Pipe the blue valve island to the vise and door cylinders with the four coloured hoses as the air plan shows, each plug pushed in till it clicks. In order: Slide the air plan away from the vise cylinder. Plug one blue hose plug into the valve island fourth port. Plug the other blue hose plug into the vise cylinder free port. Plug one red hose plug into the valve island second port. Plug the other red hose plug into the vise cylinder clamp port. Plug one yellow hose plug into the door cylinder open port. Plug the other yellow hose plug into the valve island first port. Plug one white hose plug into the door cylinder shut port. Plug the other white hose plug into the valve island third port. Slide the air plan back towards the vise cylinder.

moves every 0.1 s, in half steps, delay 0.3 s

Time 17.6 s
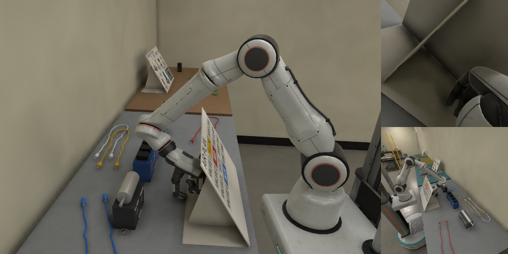C524 R510661456508597476599489491031t523530658i523603660m509562605r486557594l470556585e546535445

R468488501t501517493i502485495m500500495
R460480500t503523491i504479491m500500495r500500496l501501496
R454472502t500495499i499505500m500500503r500500503l500500503
R458470501t500487503m500500503r500500503l500500503
R473480501m500500503
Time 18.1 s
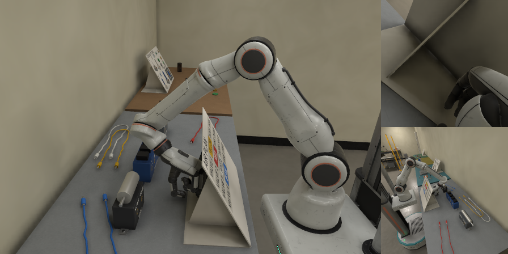C524 R504659456509597476599489491011t523544653i525590655m509562601r486557590l470556581e544537445

Rm500500502r500500502l500500501
hold
Rm500500502
R500492500
R498470501501498502500
